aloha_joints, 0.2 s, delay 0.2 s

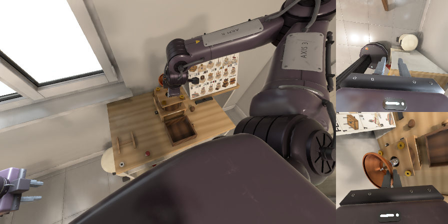R joints 123 58 -130 126 -71 -26 90, 486 -298 259, 48 -24 -84, -75 38 -54, 6. L joints 119 79 -126 124 -81 0 33, 365 340 212, 1 0 -100, 98 -17 1, 35. Torso joints 865. Base. Head -33 56. Camera 115 -38 714, 47 -30 -83, -54 -84 0
[2.082, 1.381, -2.201, 2.161, -1.408, 0.000, 0.577, 0.31, 2.150, 1.007, -2.274, 2.192, -1.232, -0.445, 1.564, 0.06, 0.865, 0.000, 0.000, 0.000, -0.572, 0.977]

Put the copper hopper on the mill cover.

[2.087, 1.384, -2.197, 2.164, -1.415, 0.004, 0.578, 0.31, 1.966, 1.030, -2.226, 2.154, -1.166, -0.576, 1.513, 0.00, 0.863, 0.000, 0.000, 0.000, -0.571, 0.977]
